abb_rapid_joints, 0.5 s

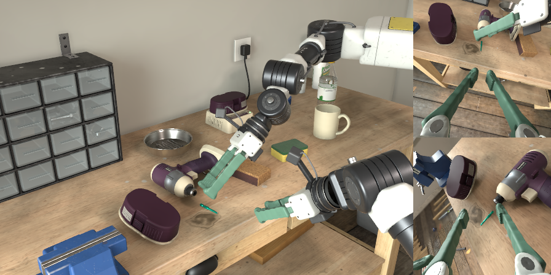R joints 125 17 -98 86 -41 -23 -38, 769 23 59, 60 42 -68, 27 -91 -32, 67. L joints 81 40 -40 123 -69 -36 -82, 633 131 71, 61 -50 -61, -63 -77 0, 19. Torso joints 358. Camera 670 934 623, 10 -90 -43, -99 -11 -1
T_ROB_R: MoveAbsJ [124.5,17.0,-98.0,86.2,-41.2,-23.2,-38.0], vmax, fine, tool0;
T_ROB_R: g_MoveTo 66.6;
T_ROB_L: MoveAbsJ [81.1,39.7,-39.5,122.6,-68.9,-36.3,-82.0], vmax, fine, tool0;
T_ROB_L: g_MoveTo 19.0;
Set_torso [357.6];

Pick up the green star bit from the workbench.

T_ROB_R: MoveAbsJ [126.6,18.6,-102.5,88.5,-33.9,-19.5,-58.0], vmax, fine, tool0;
T_ROB_R: g_MoveTo 75.8;
